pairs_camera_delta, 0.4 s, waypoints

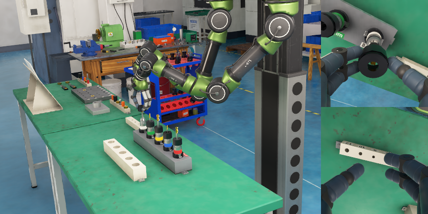R -103 -93 2311, 6 96 29, 72 16 -67, 26, tips 0 -22 145, 12 21 147, -12 21 146. L -92 -1 2064, 6 96 29, -72 -16 67, 32, tips 0 25 145, 12 -24 146, -12 -24 147. Base. Camera 781, -6 -95 -29

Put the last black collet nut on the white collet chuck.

R: position x=+0 y=+0 z=+0 rotation rx=+0.0 ry=+0.0 rz=+0.0 grip=+1 index index_x=+0 index_y=+0 index_z=+0 middle middle_x=+0 middle_y=+0 middle_z=+0 | L: position x=+0 y=+4 z=+2 grip=-15 thumb thumb_x=+0 thumb_y=-10 thumb_z=-3 index index_x=+0 index_y=+8 index_z=-2 middle middle_x=+0 middle_y=+9 middle_z=-2 | base forward=+0 left=+0 turn_left=+0.0
